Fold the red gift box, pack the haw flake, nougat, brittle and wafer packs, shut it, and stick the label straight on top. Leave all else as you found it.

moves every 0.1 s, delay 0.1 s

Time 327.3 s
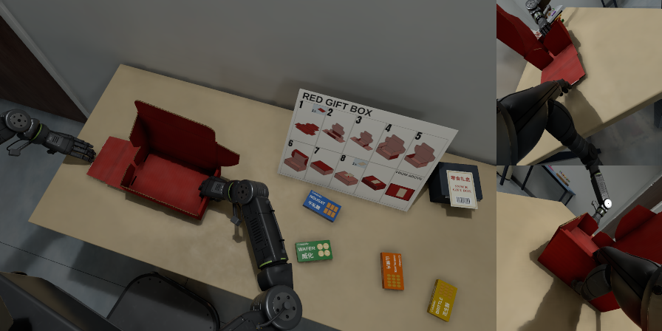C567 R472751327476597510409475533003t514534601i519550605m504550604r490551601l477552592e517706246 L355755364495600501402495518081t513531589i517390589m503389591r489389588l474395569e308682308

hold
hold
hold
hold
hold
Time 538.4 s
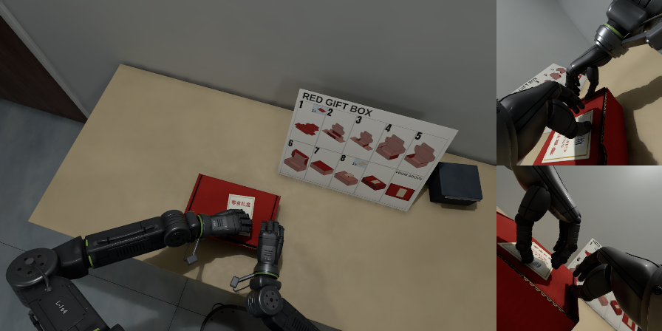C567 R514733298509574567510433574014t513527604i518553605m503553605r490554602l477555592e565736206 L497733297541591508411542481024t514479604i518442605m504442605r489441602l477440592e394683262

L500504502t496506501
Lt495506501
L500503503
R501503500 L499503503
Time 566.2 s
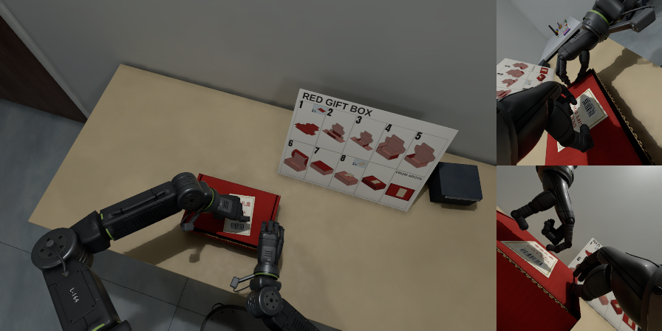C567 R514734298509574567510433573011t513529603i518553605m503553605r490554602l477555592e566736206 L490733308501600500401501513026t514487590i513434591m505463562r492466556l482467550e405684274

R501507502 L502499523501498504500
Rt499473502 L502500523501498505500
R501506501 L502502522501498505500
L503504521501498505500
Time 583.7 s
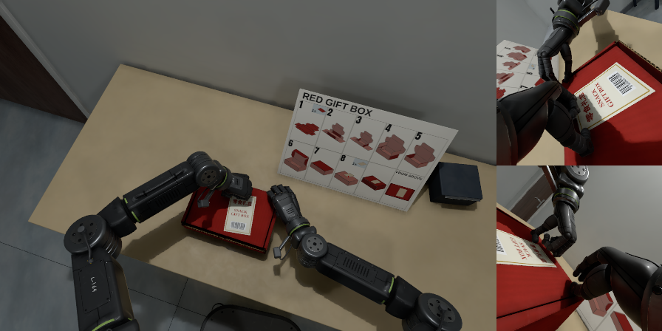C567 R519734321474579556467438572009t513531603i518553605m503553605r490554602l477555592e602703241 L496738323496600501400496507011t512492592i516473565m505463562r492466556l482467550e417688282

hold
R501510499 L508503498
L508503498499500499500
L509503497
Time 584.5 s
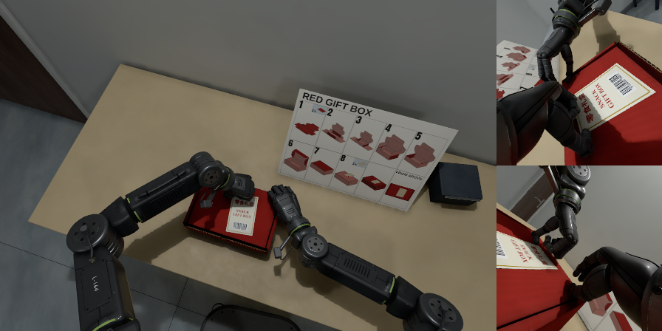C567 R519733321474579556467439572013t514528603i518553605m503553605r490554602l477555592e602703241 L497738323496600501400496507012t512492592i516473565m505463562r492466556l482467550e418688282

R501510501 L508503498
L508503498
L508503498
hold
Rt503467501 L502500500500500500500
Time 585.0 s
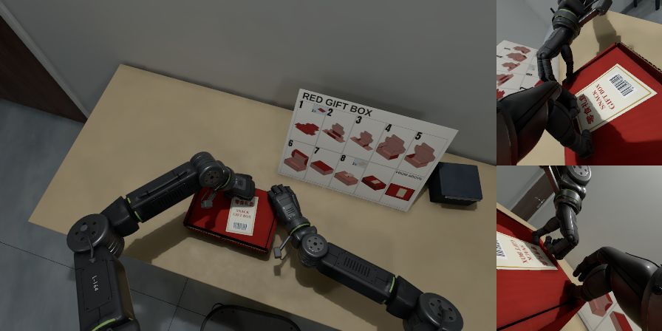C567 R519733321474579556467439572013t514527603i518553605m503553605r490554602l477555592e602703241 L498738322496600501400496507013t512494593i516473565m505463562r492466556l482467550e419688282

Rt502467501
hold
R500510500 L503500500
hold
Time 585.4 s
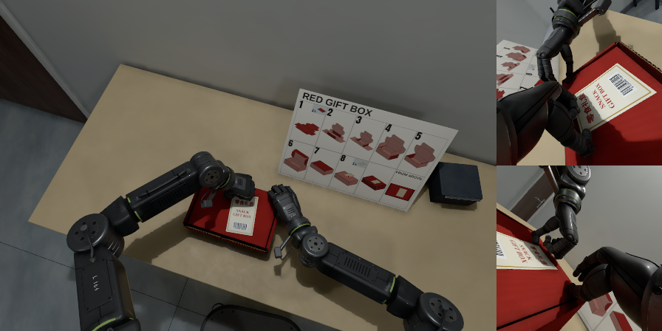C567 R520733321474579555467439572013t515527603i518553605m503553605r490554602l477555592e602703241 L497738323496600501400496507012t512492593i516473565m505463562r492466556l482467550e418688282

Rt500467501
L504500499500500498500
L504500499500500496500
Rt500468501 L504500499499500494500
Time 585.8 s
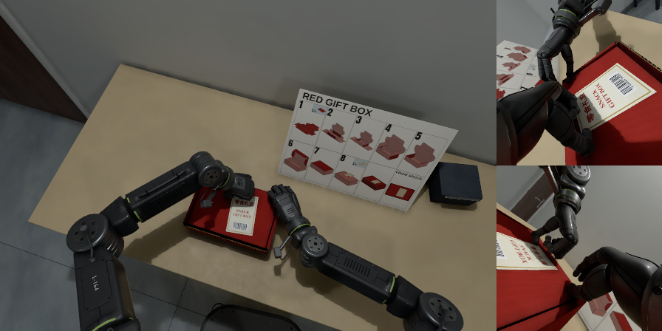C567 R519733321474579555467439572013t514527603i518553605m503553605r490554602l477555592e602703241 L497738323497600501400497507011t513492593i516473565m505463562r492466556l482467550e418688282

Rt500468501 L505499499499500493500
Rt500468501 L505499499499500492500
Rt500468501 L505499499499500492500
L505499499499500492500
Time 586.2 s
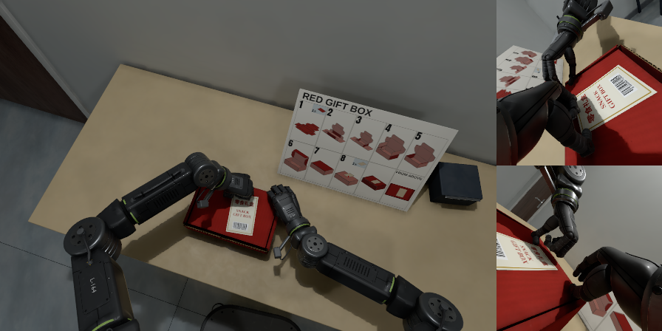C567 R519733321474579555467439572013t513527603i518553605m503553605r490554602l477555592e602703241 L497737323506600500400506507012t513492593i516473565m505463562r492466556l482467550e416689280

L506500499499500493500
Rt500469501 L506499499
hold
L506499498
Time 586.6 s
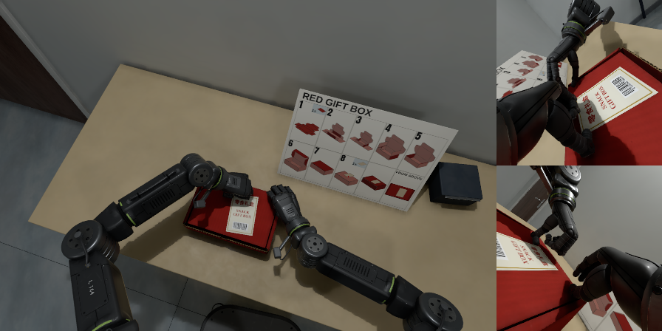C567 R519733321474579555467439572013t513527603i518553605m503553605r490554602l477555592e602703241 L498736323511599500401511507012t513493593i516473565m505463562r492466556l482467550e415690279

L506498498
L506497499
L505497499
Rt500470501 L505497499
hold
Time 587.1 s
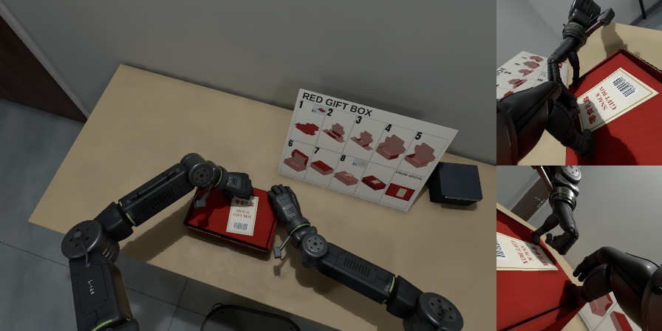C567 R519733321474579555467439572013t513527603i518553605m503553605r490554602l477555592e602703241 L498736323512599499401512507013t513493593i516473565m505463562r492466556l482467550e415690279

hold
hold
Rt501471502
Rt501472502
hold
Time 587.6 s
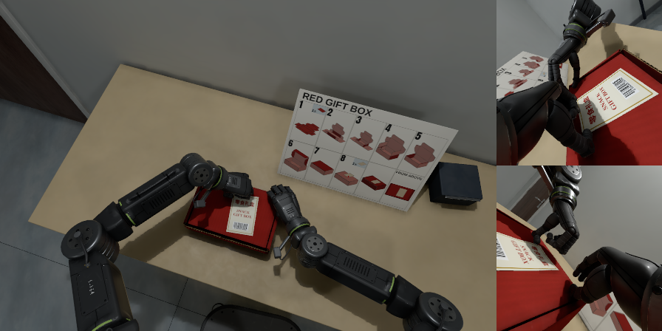C567 R519733321474579555467439572013t513527602i518553605m503553605r490554602l477555592e602703241 L498736323512599499401512507012t513493593i516473565m505463562r492466556l482467550e415690279

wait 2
Rt502472503 Lt501489497i502496507
Rt502473503 Lt501488496i500476523
Rt502474503 Li498467523
Lt500498499i496470517
Lt499503501i496481506
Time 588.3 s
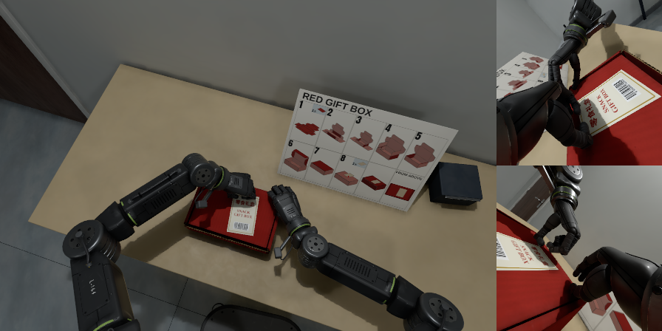C567 R520733321474579555467439572012t514528603i518553605m503553605r490554602l477555592e602703241 L499735322512599499401512507014t514482590i516448588m505463562r492466556l482467550e415690279

Rt501473503
Lt500502500
Rt501474503
hold
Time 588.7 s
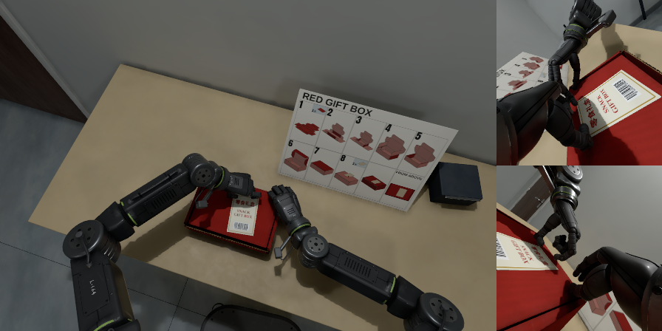C567 R520733320474579555467439572011t513529604i518553605m503553605r490554602l477555592e602703241 L499735322512599499401512507023t514485590i513436592m505463562r492466556l482467550e415690279

Rt500473502
hold
Rt500472502
hold
Rt500472501
Rt499471501
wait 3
Rt499471502 L497500500500502500500t500496500i500505500
L494500499500503501500
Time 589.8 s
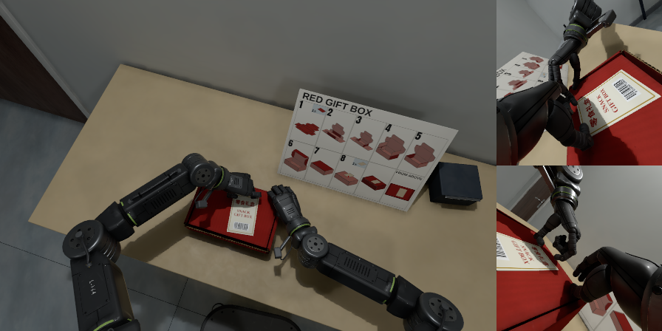C567 R520733321474579555467439572012t513528603i518553605m503553605r490554602l477555592e602703241 L499735322512599499401512507023t514485590i513436592m505463562r492466556l482467550e415690279

L491500499500503501500i501505500
Rt499472502 L491500499500503501500t500498500i500503500
L491500499500503502500t500498500i500502500
L491501499500504502500t501500500
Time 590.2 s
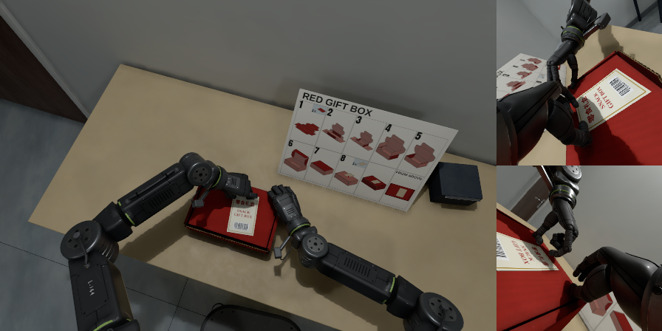C567 R519733321474579555467439572012t513528603i518553605m503553605r490554602l477555592e602703241 L496735322511599499401511511016t514481590i514442592m505463562r492466556l482467550e414690279

Rt500473503 L491502499501504502500t501498499i501504498r500500499l501500499
L491503499500504502500t500499500i500500499l501500500
Lt500498500i500502500l500500499
Rt500473502 L497502500t500500501i500498501l500499500
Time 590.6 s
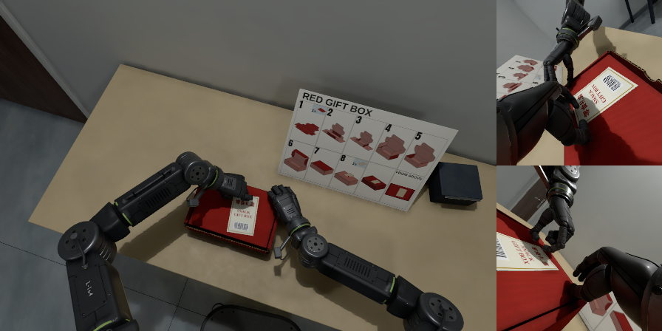C567 R520733321474579555467439572012t513529603i518553605m503553605r490554602l477555592e602703241 L493736321508600499402508515013t514479590i514443591m505463562r492466555l482467550e413689278

L499501500500500500500i500499501l500499500
Lr500500501l500500501
hold
Rt499472502 Ll500501500
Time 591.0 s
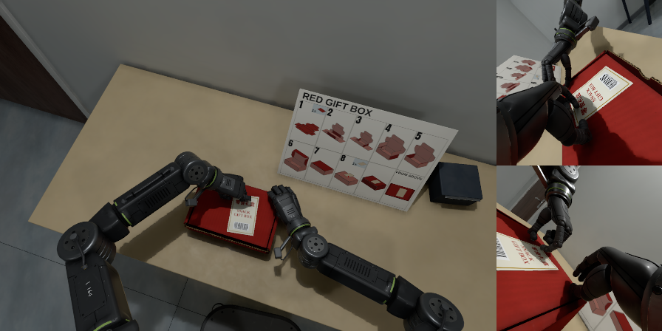C567 R520733321474579555467439572012t513529603i518553605m503553605r490554602l477555592e602703241 L493736321508600499402508515014t514479591i514442592m505463562r492466556l482467550e413689278

hold
hold
Rt499471502 L500500501
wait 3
L500501500
L500502500
Rt499471501 L500503500
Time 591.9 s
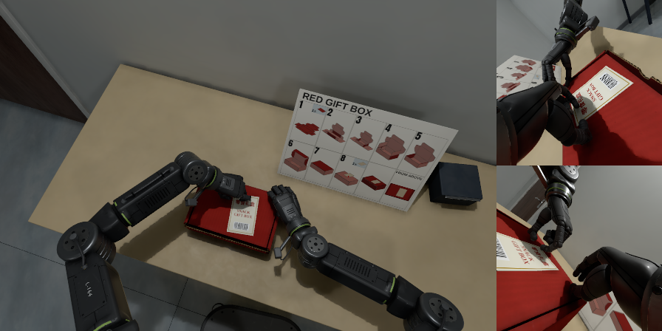C567 R520733321474579555467439572012t513528603i518553605m503553605r490554602l477555592e602703241 L493736321508600499402508515014t514479591i514442592m505463562r492466556l482468550e413689278

L500504500
Rt499470501 L500504500
L500504500
Rt499471502 L500503500
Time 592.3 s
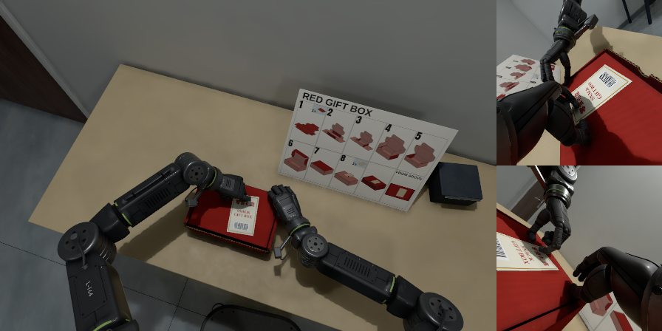C567 R519733321474579555467439572012t513528603i518553605m503553605r490554602l477555592e602703241 L492738321508600499402508515014t514479591i514442592m505463562r492466556l482468550e413690278

Rt499472503 L501503500
hold
Rt500473503
Rt500473502 L500502501
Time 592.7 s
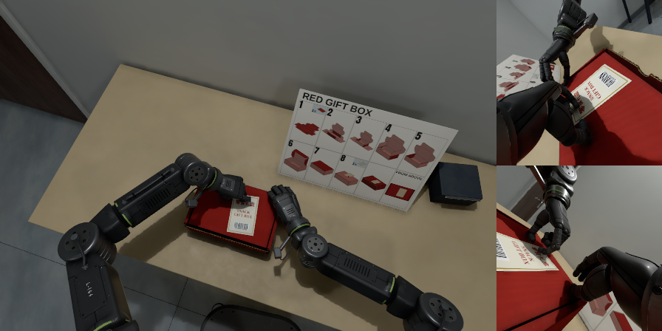C567 R519733320474579555467439572012t512528604i518553605m503553605r490554602l477555592e602703241 L493738321508600499402508515014t514479590i514442592m505463562r492466556l482468550e413690278

hold
Rt500472502
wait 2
Rt500471501
Lt499500501
hold
Rt499471502
R500510501
hold
Rt500471502 L501502500t499501501
L503502500
Rt500472502 L504502500
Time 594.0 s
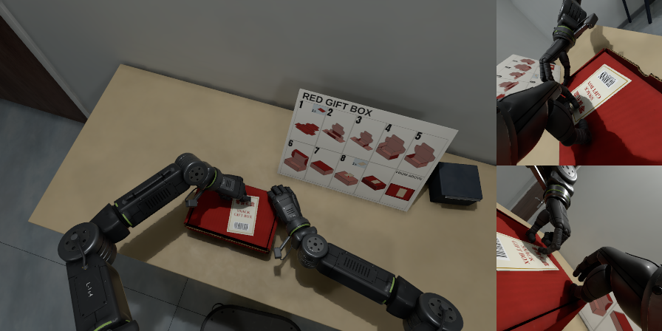C567 R519733321474579556467439572012t512528603i518553605m503553605r490554602l477555592e602703241 L493738321508600499402508515014t514479590i514442592m505463562r492466556l482468550e413690278

L505501500
L505502500
L504502500
Rt500473503 L503502500
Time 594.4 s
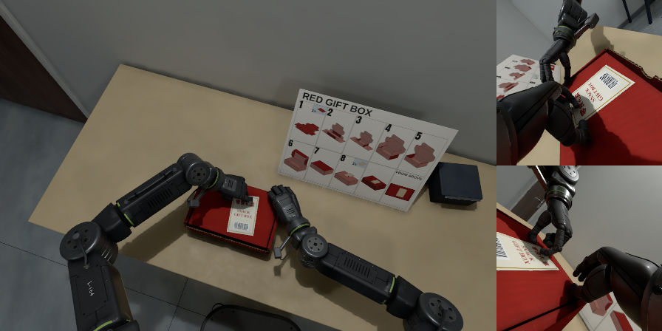C567 R519733321474579555467439572012t512528603i518553605m503553605r490554602l477555592e602703241 L494738321508600499402508515014t514480591i514442592m505463562r492466556l482468550e414690278

Rt501473503 L504502500
L504502500
Rt501474503 L505502499t500499500
L505502499t500498499
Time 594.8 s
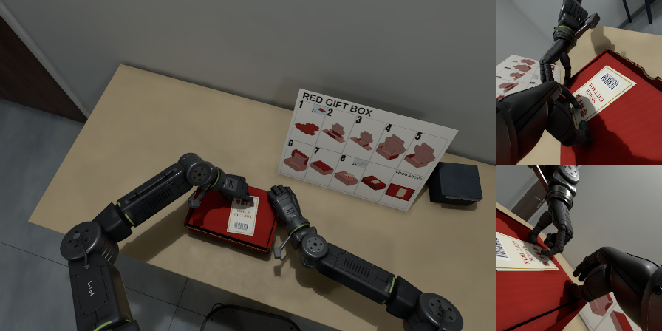C567 R519733321474579556467439572012t512529603i518553605m503553605r490554602l477555592e602703241 L494737321508600499401508515016t514481591i514442592m505463562r492466556l482468550e415690279

L506502499
L506501499
L506501499t500496499
Lt500495498
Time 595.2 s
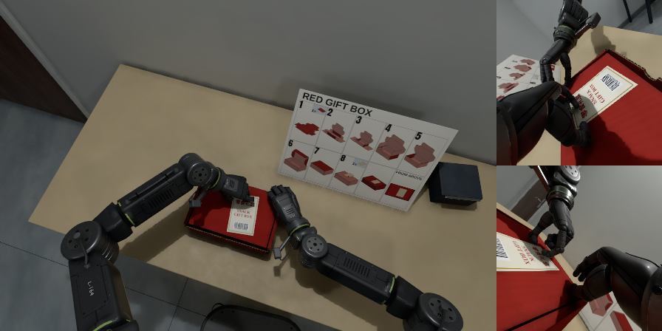C567 R519733320474579555467439572012t512529603i518553605m503553605r490554602l477555592e602703241 L495737321508600499401508515017t514483592i514442592m505463562r492466556l482468550e415690279

Rt502474503 L506502499t501494497
Lt501493497
Rt503473502 L505502499t501492497
Lt501491496
R501510502500500500500 Lt501490496
R501510501t503472502 L502500500
L503500499499500497500t501489496
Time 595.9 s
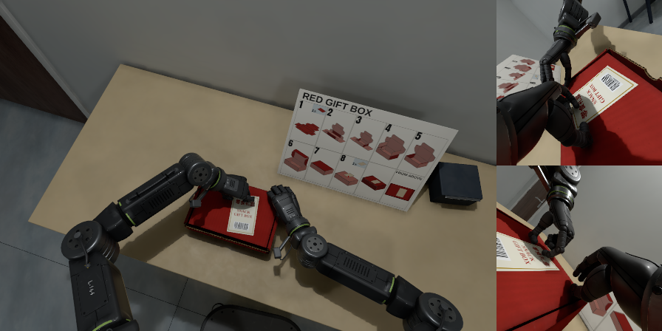C567 R519733321475579556467439572012t512528603i518553605m503553605r490554602l477555592e602703241 L495737321508600499401508515017t514483591i514442592m505463562r492466556l482468550e415690279

Rt503473503 L504500499499500494500
L505498498499500492500t501489496
Rt503473503 L504496499499501491500
L504495499498501491500
